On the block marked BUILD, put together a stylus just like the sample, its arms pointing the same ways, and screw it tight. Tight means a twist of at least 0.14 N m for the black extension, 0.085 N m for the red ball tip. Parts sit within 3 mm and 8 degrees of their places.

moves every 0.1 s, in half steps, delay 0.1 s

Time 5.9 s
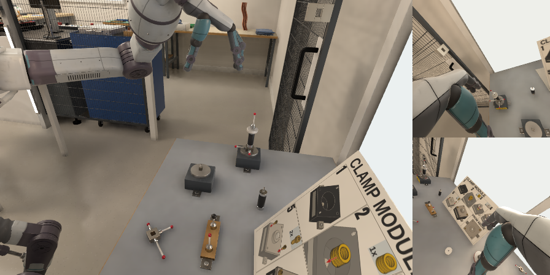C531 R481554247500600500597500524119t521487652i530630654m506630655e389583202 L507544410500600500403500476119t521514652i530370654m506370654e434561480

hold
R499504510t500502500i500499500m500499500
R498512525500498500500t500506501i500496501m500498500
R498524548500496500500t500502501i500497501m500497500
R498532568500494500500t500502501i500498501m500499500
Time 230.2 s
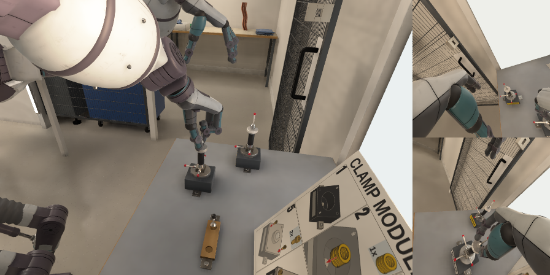C531 R501590385500600500585500553000t509543653i536572655m509555587e433487276 L505544430500600500403500476119t521514652i530370654m506370654e431560501

Rt508508499i495492498
Rt508504500i497496499
Ri497497499
Rt508504499i497497498
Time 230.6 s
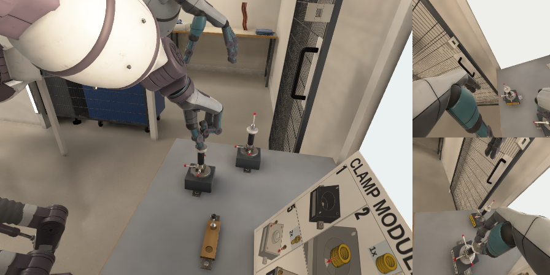C531 R501590385500600500585500553000t511549653i534566654m509555587e433487276 L505544430500600500403500476119t521514652i530370654m506370654e431560501

Rt509504498i496497498
Rt510504498i496497498
Rt510504498i495496498
Rt510506498i495495498
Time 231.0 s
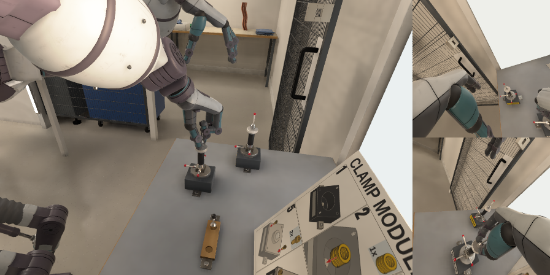C531 R501590385500600500585500553000t514546653i531569655m509555587e434487276 L505544430500600500403500476119t521514652i530370654m506370654e431560501

Rt509507498
hold
Rt503498500i499503500
Rt502495500i499506500
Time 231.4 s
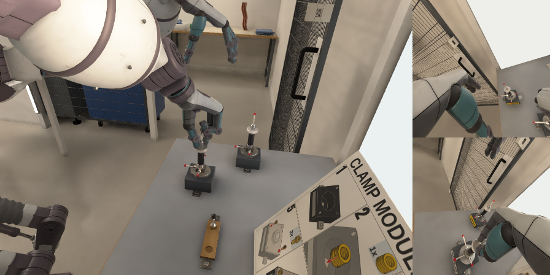C531 R501590385500600500585500553000t521543653i525572655m509555587e434487276 L505544430500600500403500476119t521514652i530370654m506370654e431560501

Rt501495500
Rt495498500i504502500
Rt489502500i510498500
Rt486507500i513494500
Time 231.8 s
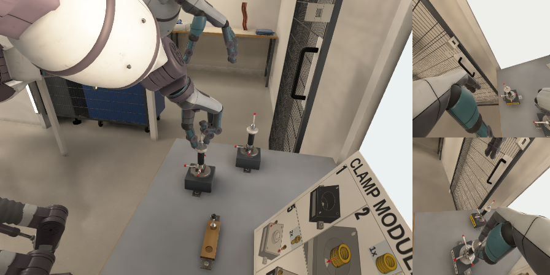C531 R500590385500600500585500553007t522539653i524577655m509555587e433487276 L505544430500600500403500476119t521514652i530370654m506370654e431560501

Rt490508500i510492500
Rt497508499i503493499
Rt504508499i497492498
Rt507509499i494492498
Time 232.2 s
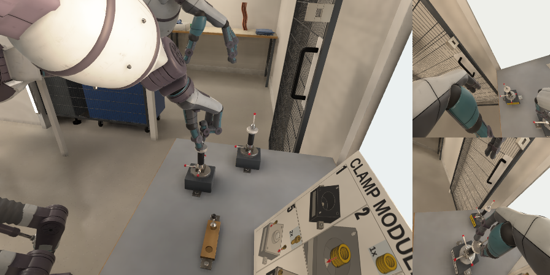C531 R501590385500600500585500553000t508546653i538569655m509555587e433487276 L505544430500600500403500476119t521514652i530370654m506370654e431560501

Rt508505500i496495499
hold
Rt508504499i497497498
Rt509504498
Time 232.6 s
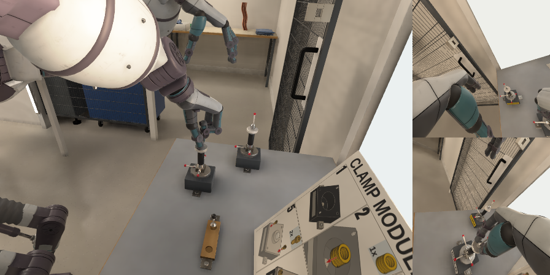C531 R500590385500600500585500553000t510549653i534566654m509555587e433487276 L505544430500600500403500476119t521514652i530370654m506370654e431560501

Rt510504498i496497498
Rt510504498i495496498
Rt510505498i495496498
Rt510507498i496495498
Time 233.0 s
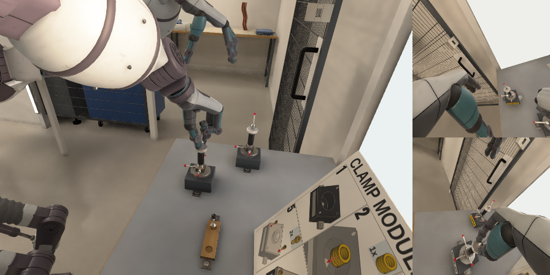C531 R501590385500600500585500553000t515545653i530570655m509555587e434487276 L505544430500600500403500476119t521514652i530370654m506370654e431560501

hold
Rt504499500i498502500
Rt502497500i498504500
Rt501495500i499505500
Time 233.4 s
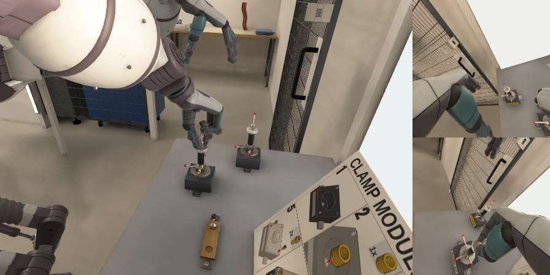C531 R501590385500600500585500553000t521543653i525572655m509555587e433487276 L505544430500600500403500476119t521514652i530370654m506370654e431560501

Rt497497500i502503500
Rt492500500i508500500
Rt487505500i512496500
Rt488508500i512493500
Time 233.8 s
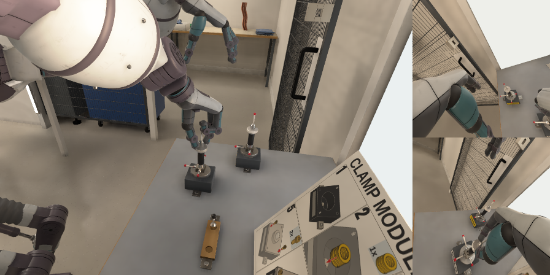C531 R500590385500600500585500553007t521539653i525577655m509555587e433487276 L505544430500600500403500476119t521514652i530370654m506370654e431560501

Rt494508499i506493499
Rt501508499i499492499
Rt506509499i495491498
Rt507508499i495492498
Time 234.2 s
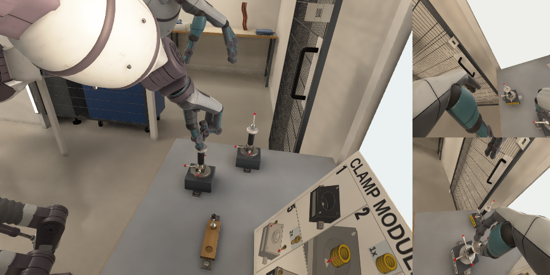C531 R501590385500600500585500553000t508548653i537568654m509555587e433487276 L505544430500600500403500476119t521514652i530370654m506370654e431560501

Rt508504500i497496499
Ri497497499
Rt509503499i497497498
Rt509504499i496497498
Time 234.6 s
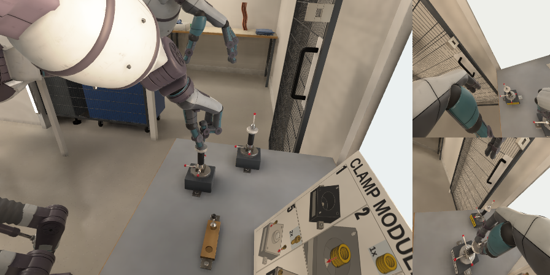C531 R500590385500600500585500553000t511548653i533567655m509555587e433487276 L505544430500600500403500476119t521514652i530370654m506370654e431560501

Rt510504498i495497498
Rt511505498i495496498
Rt510506498i496495498
Rt509507498
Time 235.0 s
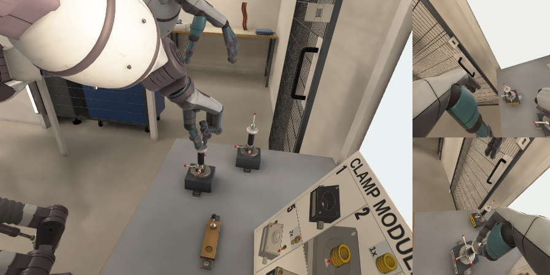C531 R501590385500600500585500553000t516544653i528571655m509555587e434487276 L505544430500600500403500476119t521514652i530370654m506370654e431560501

hold
Rt503498500i498503500
Rt502495500i498506500
Rt500495500i500505500
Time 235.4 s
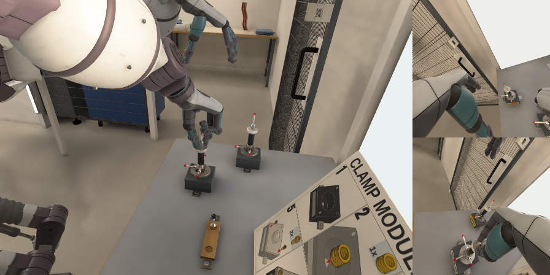C531 R501590385500600500585500553000t521543654i525572655m509555587e434487276 L505544430500600500403500476119t521514652i530370654m506370654e431560501

Rt494498500i506502500
Rt488503500i511497500
Rt486507500i512493500
Rt491508499i508493499
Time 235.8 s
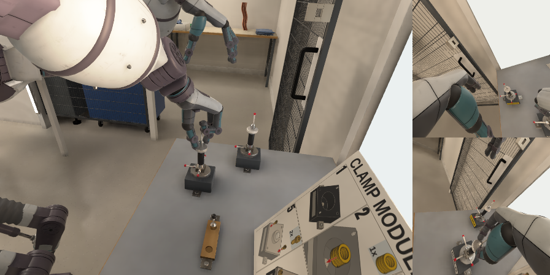C531 R501590385500600500585500553006t516539654i530576655m509555587e433487276 L505544430500600500403500476119t521514652i530370654m506370654e431560501

Rt499508499i502493499
Rt505509499i497492498
Rt508509499i495491498
Rt508505500i496495499
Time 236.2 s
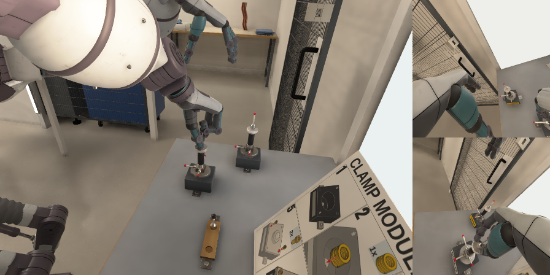C531 R501590385500600500585500553000t509548653i536567654m509555587e433487276 L505544430500600500403500476119t521514652i530370654m506370654e431560501

Ri497497499
Rt508504499i497497498
R500502500t508504498i496497498
Rt510504498i496497498
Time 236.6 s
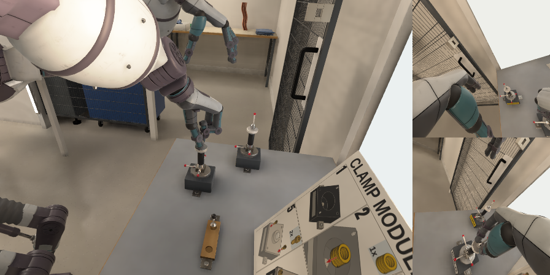C531 R500590385500600500585500553000t511548654i533567654m509555587e433487276 L505544430500600500403500476119t521514652i530370654m506370654e431560501

Rt510505498i495497498
Rt510506498i495496498
Rt510507498
hold
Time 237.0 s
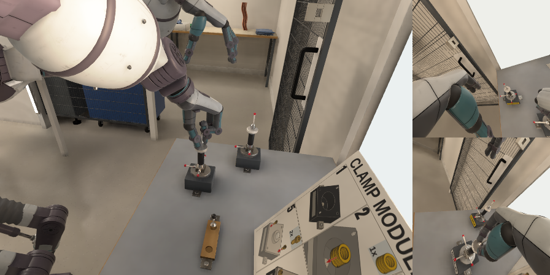C531 R501590385500600500585500553000t517544653i527571654m509555587e434487276 L505544430500600500403500476119t521514652i530370654m506370654e431560501

Rt504499500i498502500
Rt502496500i499505500
Rt501495500
Rt496497500i503503500
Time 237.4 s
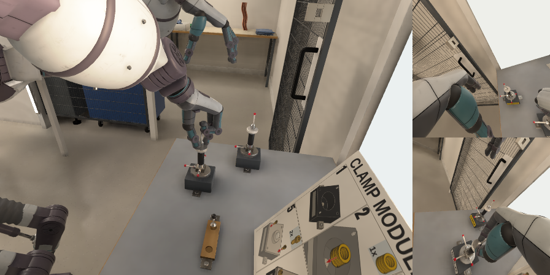C531 R501590385500600500585500553003t522542653i524574655m509555587e433487276 L505544430500600500403500476119t521514652i530370654m506370654e431560501

Rt490501500i509499500
Rt486506500i512495500
Rt488508500i511493500
Rt496508499i505493499
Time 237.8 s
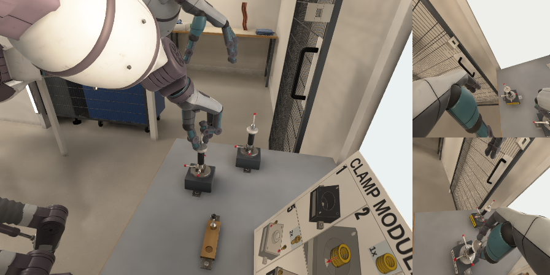C531 R500590385500600500585500553004t513541654i533575655m509555587e434487276 L505544430500600500403500476119t521514652i530370654m506370654e431560501

Rt503508499i498492499
Rt508508499i495491498
Rt508505500i495494499
hold
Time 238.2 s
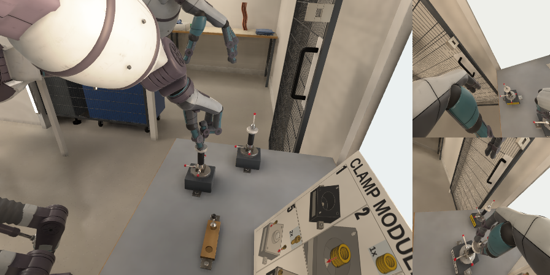C531 R500590385500600500585500553000t510549653i535566654m509555587e433487276 L505544430500600500403500476119t521514652i530370654m506370654e431560501

Rt507504499i497497498
Rt508504499i497497498
Rt509504498i496497498
Rt510504498i495496498
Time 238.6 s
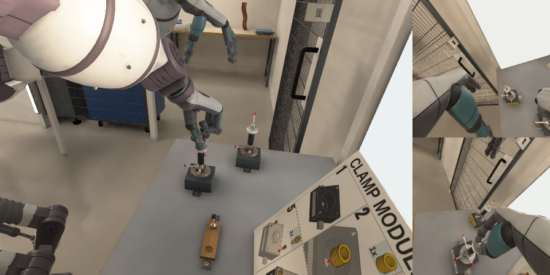C531 R500590385500600500585500553000t512547653i532568654m509555587e433487276 L505544430500600500403500476119t521514652i530370654m506370654e431560501

Rt510505498i495495498
Rt510506498i496494498
hold
Rt504499500i498501500
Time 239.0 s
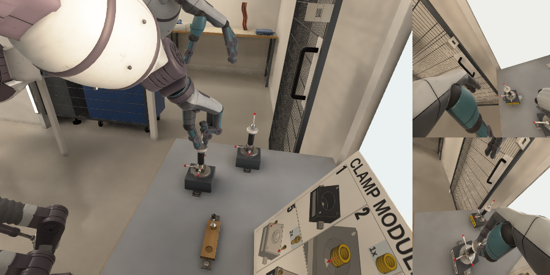C531 R501590385500600500585500553000t518544653i526571655m509555587e434487276 L505544430500600500403500476119t521514652i530370654m506370654e431560501

Rt503497500i499504500
Rt502495500i499505500
Rt499497499i502504499
Rt492499500i507501500
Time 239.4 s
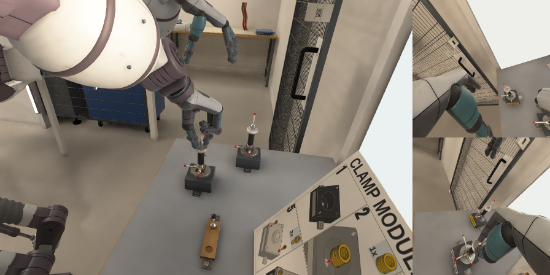C531 R500590385500600500585500553005t523540653i524575655m509555587e433487276 L505544430500600500403500476119t521514652i530370654m506370654e431560501

Rt487504500i511496500
Rt487508500i512493500
Rt492508499i507492499
Rt500508499i501493499
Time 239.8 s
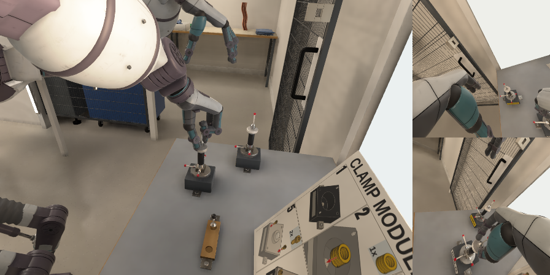C531 R500590385500600500585500553004t513541653i533575655m509555587e434487276 L505544430500600500403500476119t521514652i530370654m506370654e431560501

Rt506508499i496492498
Rt508508499i495492498
Rt507504500i496496499
Rt507504500i497497499
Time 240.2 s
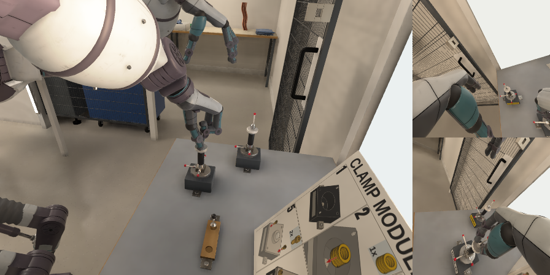C531 R500590385500600500585500553000t510549653i535566654m509555587e433487276 L505544430500600500403500476119t521514652i530370654m506370654e431560501

Rt508504500i497497499
Rt509504499i496497498
Rt510504498i496497498
Rt510505498i495496498
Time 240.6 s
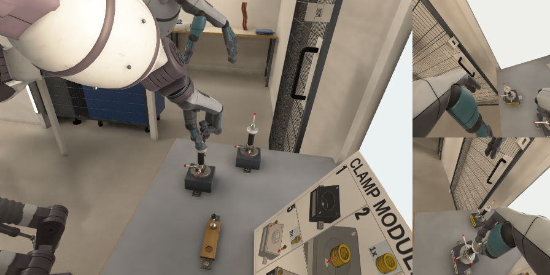C531 R500590385500600500585500553000t512547653i532568655m509555587e433487276 L505544430500600500403500476119t521514652i530370654m506370654e431560501

Rt510506498i495495498
Rt510507498
hold
Rt503498500i499502500
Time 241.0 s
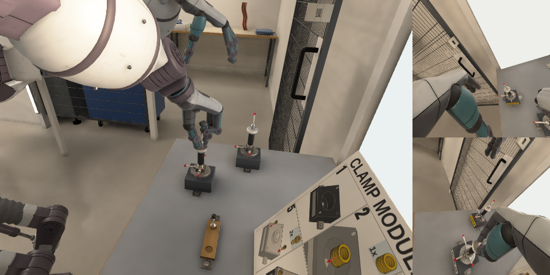C531 R501590385500600500585500553000t518544653i526572655m509555587e434487276 L505544430500600500403500476119t521514652i530370654m506370654e431560501

Rt501495500i499505500
Ri500505500
Rt495498500i504503500
Rt489502500i510498500
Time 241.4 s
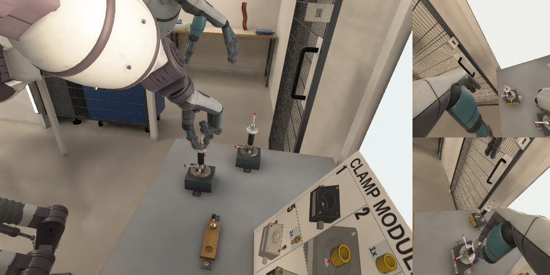C531 R500590385500600500585500553006t522540653i524576655m509555587e433487276 L505544430500600500403500476119t521514652i530370654m506370654e431560501

Rt486506500i512494500
Rt490508499i510492499
Rt497508499i503493499
Rt504508499i498492498
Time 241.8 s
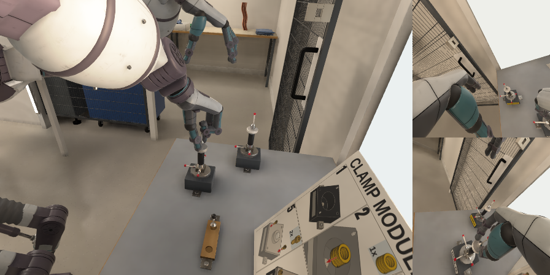C531 R500590385500600500585500553000t508544653i537572655m509555587e434487276 L505544430500600500403500476119t521514652i530370654m506370654e431560501

Rt508508499i495492498
Rt508505500i496495499
Rt507504500
Rt507504500i497497499
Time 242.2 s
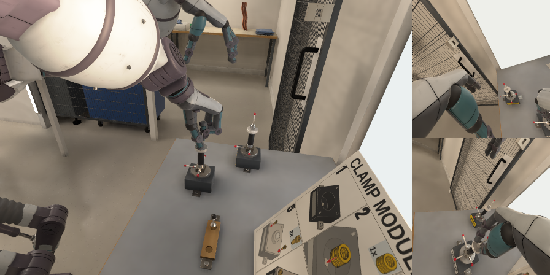C531 R500590385500600500585500553000t511549653i534566654m509555587e433487276 L505544430500600500403500476119t521514652i530370654m506370654e431560501

Rt508504499i496497498
Rt509504498i495497498
Rt510504498i495496498
Rt510505498i495495498
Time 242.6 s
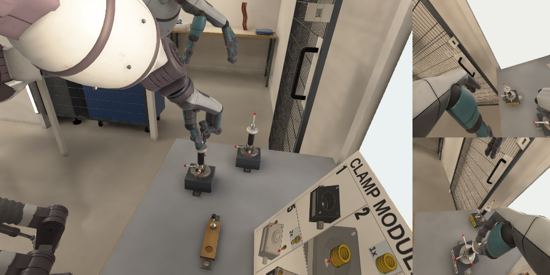C531 R500590385500600500585500553000t513546653i531569655m509555587e434487276 L505544430500600500403500476119t521514652i530370654m506370654e431560501

Rt510507498
hold
Rt505499500i499502500
Rt503496500i499504500
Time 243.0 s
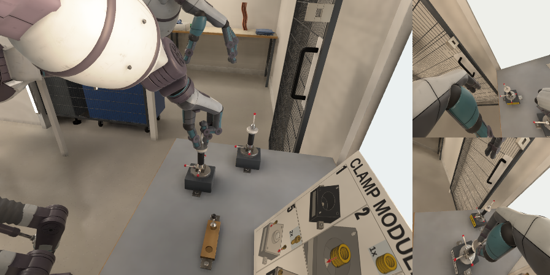C531 R501590385500600500585500553000t520543654i525572655m509555587e434487276 L505544430500600500403500476119t521514652i530370654m506370654e431560501

Rt501495500i499505500
Rt497497499i502503499
Rt491500500i508500500
Rt487505500i512496500
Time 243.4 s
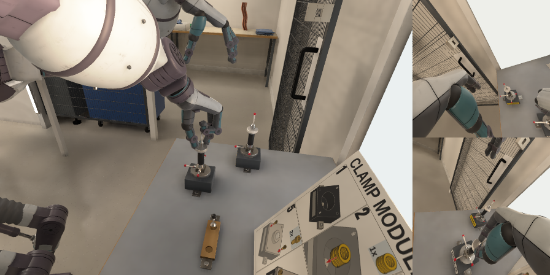C531 R500590385500600500585500553006t523539654i524576655m509555587e433487276 L505544430500600500403500476119t521514652i530370654m506370654e431560501

Rt487508500i511493500
Rt494508499i506493499
Rt501508499i499492499
Rt507509499i496491498
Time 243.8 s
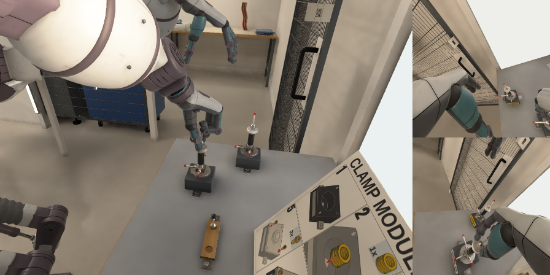C531 R500590385500600500585500553000t508545653i538570654m509555587e434487276 L505544430500600500403500476119t521514652i530370654m506370654e431560501

Rt507508499i495492498
Rt507504500i497496499
Rt508504500i497497499
Rt509503499i497497498
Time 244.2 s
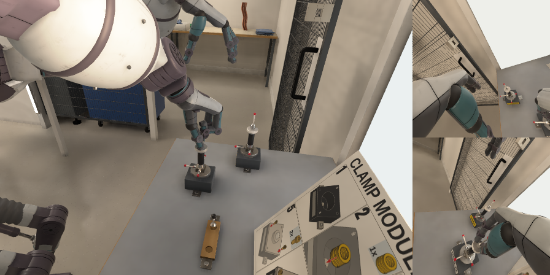C531 R500590385500600500585500553000t510549653i534566654m509555587e433487276 L505544430500600500403500476119t521514652i530370654m506370654e431560501

Rt509503499i496497498
Rt510504498i495497498
Rt510505498i495496498
Rt509506498i495495498
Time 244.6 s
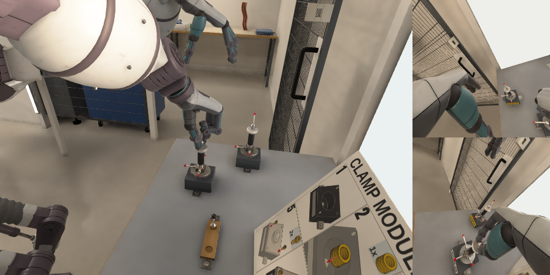C531 R501590385500600500585500553000t515546653i530570655m509555587e433487276 L505544430500600500403500476119t521514652i530370654m506370654e431560501

Rt509507498
hold
Rt503498500i499503500
Rt501495500i499505500
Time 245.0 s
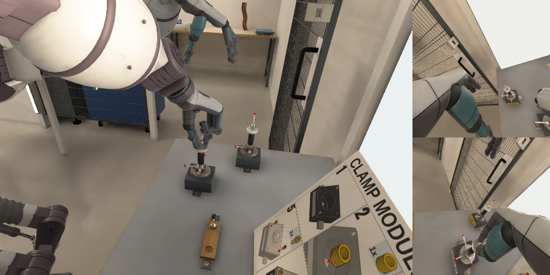C531 R501590385500600500585500553000t521543653i524572655m509555587e434487276 L505544430500600500403500476119t521514652i530370654m506370654e431560501

Rt499495500i500505500
Rt494498500i506502500
Rt489503500i511497500
Rt487507500i513493500
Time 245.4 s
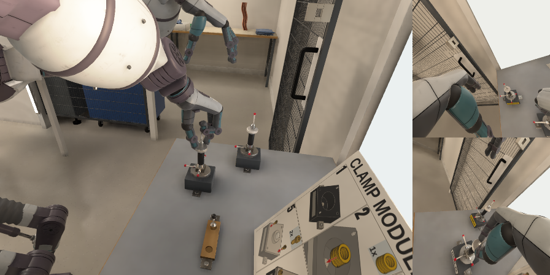C531 R500590385500600500585500553007t520539654i525577655m509555587e434487276 L505544430500600500403500476119t521514652i530370654m506370654e431560501

Rt491508499i508492499
Rt498508499i502493499
Rt505509499i497492498
Rt508509499i495492498
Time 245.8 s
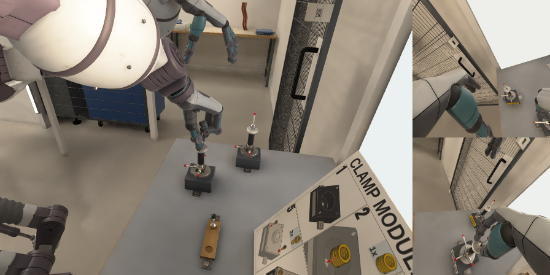C531 R500590385500600500585500553000t508547653i538569654m509555587e434487276 L505544430500600500403500476119t521514652i530370654m506370654e431560501

Rt508505500i496496499
hold
Rt508503499i497497499
Rt508503498i496497498
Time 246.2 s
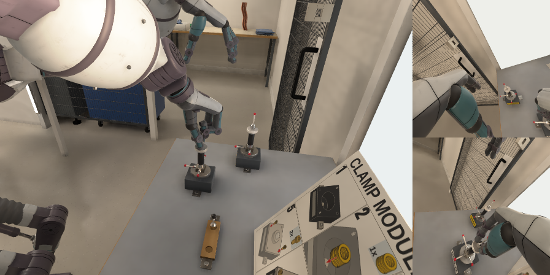C531 R500590385500600500585500553000t511549653i534566654m509555587e433487276 L505544430500600500403500476119t521514652i530370654m506370654e431560501

Rt509504498i495497498
Rt510505498i495496498
Rt510506498i495496498
Rt510507498
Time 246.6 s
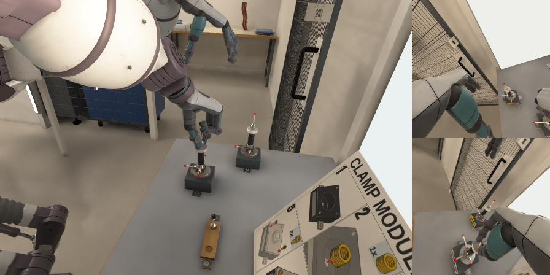C531 R501590385500600500585500553000t515545653i529570655m509555587e434487276 L505544430500600500403500476119t521514652i530370654m506370654e431560501

hold
Rt503499500i499502500
Rt502495500i499505500
Rt501495500i499505500
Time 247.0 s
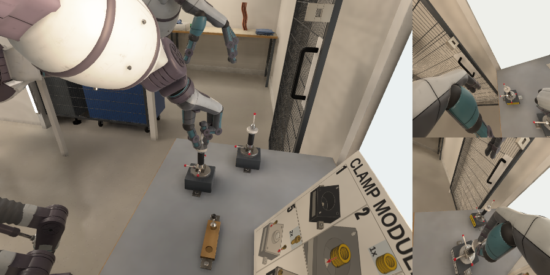C531 R501590385500600500585500553000t522543653i525573655m509555587e434487276 L505544430500600500403500476119t521514652i530370654m506370654e431560501

Rt496497500i503503500
Rt490501500i509499500
Rt486506500i512494500
Rt488508500i511493500
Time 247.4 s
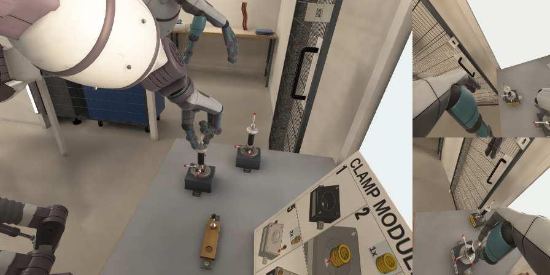C531 R500590385500600500585500553007t520539653i526577655m509555587e434487276 L505544430500600500403500476119t521514652i530370654m506370654e431560501

Rt495508499i504493499
Rt503508499i499492499
Rt508509499i495491498
Rt508505500i495494499
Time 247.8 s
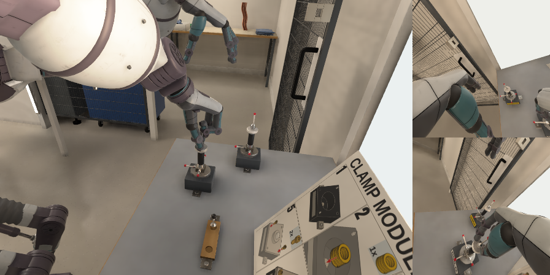C531 R500590385500600500585500553000t508548653i537568654m509555587e434487276 L505544430500600500403500476119t521514652i530370654m506370654e431560501

Rt507504500
Rt507503499i497497498
Rt508504499i497497498
Rt509504499i496497498
